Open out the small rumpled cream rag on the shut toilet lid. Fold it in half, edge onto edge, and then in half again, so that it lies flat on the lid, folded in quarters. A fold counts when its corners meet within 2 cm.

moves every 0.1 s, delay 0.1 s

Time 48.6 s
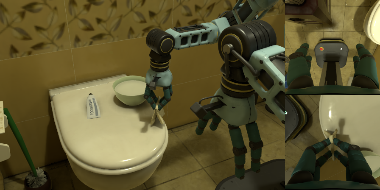C533 R517636454500600500403500522000t519491632i519507632m481510632r481493632e585578489 L543599359500600500460500592112t519566631i519434631m481434631r481566631e585573302

R522495509500475500500
R523495510500475499500
R523497510500475498500
R522503509501476495500
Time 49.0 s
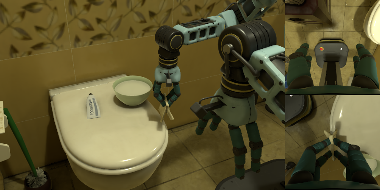C533 R524635457500600500400500495000t519491632i519507632m481509632r481493632e590573493 L543599359500600500460500592112t519566631i519434631m481434631r481566631e585573302

R520510509502477491500e494484512
R519517508504478488500
R518521507504480486500
R514527506505483484500
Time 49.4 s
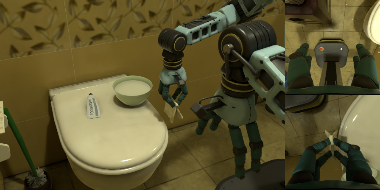C533 R530639459510599504405511471000t519491632i519507632m481509632r481493632e588568497 L543599359500600500460500592112t519566631i519434631m481434631r481566631e584573302

R510532504506487483500
R504534502506492484500
R500532501506496486500
R498522500504499490500
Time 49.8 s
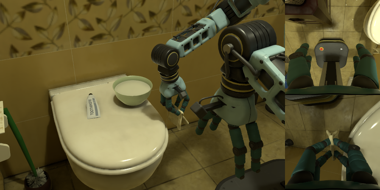C533 R532649460527596512412530462000t519491632i519507632m481509632r481493632e577571494 L543599359500600500460500592112t519566631i519434631m481434631r481566631e584573302

hold
hold
hold
hold
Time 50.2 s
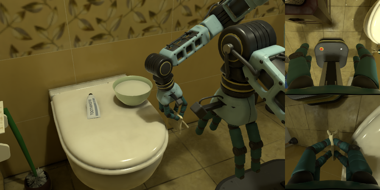C533 R532652460532594514414535463000t519491632i519507632m481509632r481493632e574574492 L543599359500600500460500592112t519566631i519434631m481434631r481566631e584573302

hold
R490498494500499501500
R478496489
R467494484
R460494481500500502500
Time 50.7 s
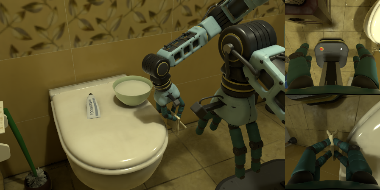C533 R527652458531594514414534462000t519491632i519507632m481509632r481493632e570576489 L543599359500600500460500592112t519566631i519434631m481434631r481566631e584573302

R458495480499500503500
R456496479498500505500
R456497479498500505500
R456498479498499506500
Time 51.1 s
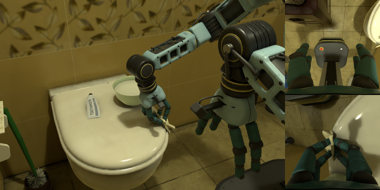C533 R513651452528595513413531462000t519491632i519507632m481509632r481493632e562580482 L543599359500600500460500592112t519566631i519434631m481434631r481566631e584573302

R456498479498499506500
R455498479498500506500
R456498479497500506500
R457498479498500505500
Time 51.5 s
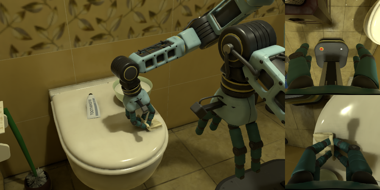C533 R499651446523597511411526461000t519491632i519507632m481509632r481493632e553582473 L543599359500600500460500592112t519566631i519434631m481434631r481566631e584573302

R463499482498500505500
R469499485
R480499490499500503500
hold
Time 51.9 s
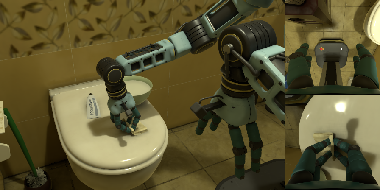C533 R488651441520598509411522461000t519491632i519507632m481509632r481493632e546582466 L543599359500600500460500592112t519566631i519434631m481434631r481566631e584573302

hold
hold
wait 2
Rt500511494i500483491m500484492r500514492
Rt500502497i500495496m500495496r500503496
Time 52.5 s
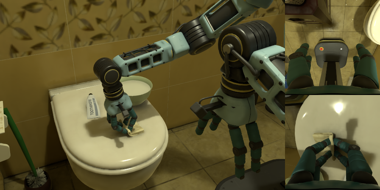C533 R487651440519598509410521461000t519491632i519507632m481509632r481493632e545582465 L543599359500600500460500592112t519566631i519434631m481434631r481566631e584573302

Rt500491499i500509499m500507499r500490499
Rt500488500i500514500m500512500r500486500
Rt500488501i500515500m500513501r500485501
Rt500494500i500509500m500508500r500492500
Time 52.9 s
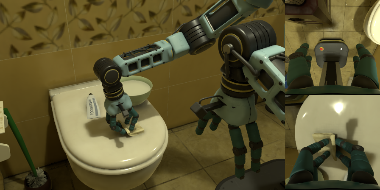C533 R487651440519598509410521461021t519480631i519518631m481518631r481482631e545582465 L543599359500600500460500592112t519566631i519434631m481434631r481566631e584573302

Ri500503500m500503500r500497500
hold
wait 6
R497495498499500503500
R491488496497500508500
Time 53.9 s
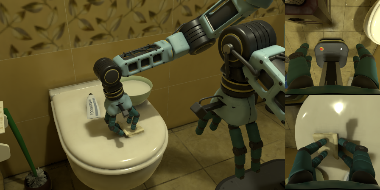C533 R487651440518598508410520461026t519479631i519521631m481521631r481478631e545582465 L543599359500600500460500592112t519566631i519434631m481434631r481566631e584573302

R489480497495497511500
R492472500493492512500
R502469506494486510500
R512467512495481507500
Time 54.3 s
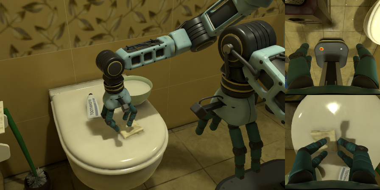C533 R484643440506600503411507454026t519479631i519521631m481521631r481478631e549580472 L543599359500600500460500592112t519566631i519434631m481434631r481566631e584573302

R521468517497477504500
R525469520498475502500
R527470521499474501500
R528470521499473501500
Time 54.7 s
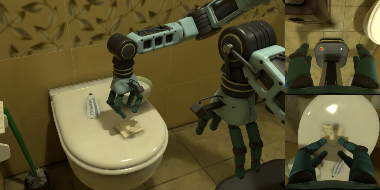C533 R490634446501600501426502433026t519479631i519521631m481521631r481478631e555574484 L543599359500600500460500592112t519566631i519434631m481434631r481566631e584573302

R527470520499474500500
R526472519499475500500
R523475516499478500500
R519479513499482500500
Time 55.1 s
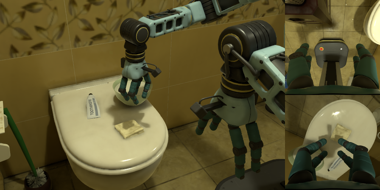C533 R498625452499600500446500416026t519479631i519521631m481521631r481478631e561565494 L543599359500600500460500592112t519566631i519434631m481434631r481566631e584573302

R514485509500487500500
hold
hold
R502498501500499499500
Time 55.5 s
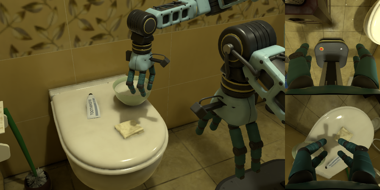C533 R501622454499600500456500410026t519479631i519521631m481521631r481478631e564561497 L543599359500600500460500592112t519566631i519434631m481434631r481566631e584573302

hold
hold
hold
hold
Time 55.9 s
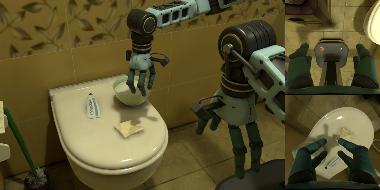C533 R501622454500600500456500410026t519479631i519521631m481521631r481478631e564561497 L543599359500600500460500592112t519566631i519434631m481434631r481566631e584573302

hold
hold
hold
hold
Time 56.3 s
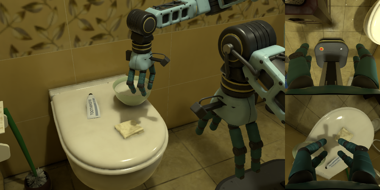C533 R501622454500600500456500410026t519479631i519521631m481521631r481478631e564561497 L543599359500600500460500592112t519566631i519434631m481434631r481566631e584573302

hold
hold
hold
hold
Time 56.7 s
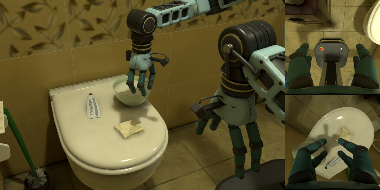C533 R501622454500600500456500410026t519479631i519521631m481521631r481478631e564561497 L543599359500600500460500592112t519566631i519434631m481434631r481566631e584573302

done
